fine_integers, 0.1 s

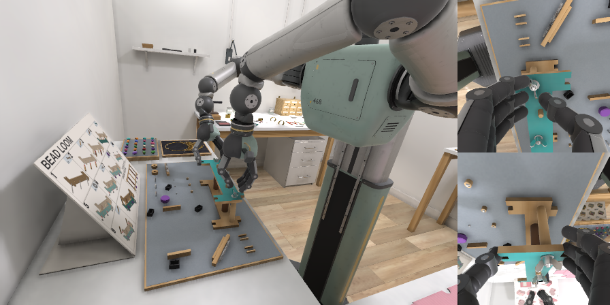R 414 -253 108, 4 58 -82, -100 8 1, 75, tips 0 -49 145, 23 43 147, 0 44 147, -23 46 146. L 443 -1 153, 0 0 -100, 94 -33 0, 12, tips 0 16 145, 23 -14 147, 0 -14 147, -23 -14 146. Camera 720 466 456, -43 -82 -37, -90 43 9
41427,-25334,10775,-17854,19387,5744,7498,0,-4901,14470,2303,4338,14674,0,4368,14673,-2303,4601,14615,44269,-150,15265,25631,18142,-55,1191,0,1552,14514,2303,-1394,14663,0,-1409,14707,-2303,-1369,14640

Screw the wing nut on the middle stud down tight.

41414,-25339,10727,-17891,19348,5722,7229,0,-4681,14486,2303,4301,14673,0,4291,14654,-2303,4331,14618,44278,-53,14795,25646,18122,-50,1174,0,1488,14505,2303,-1368,14662,0,-1375,14695,-2303,-1380,14636
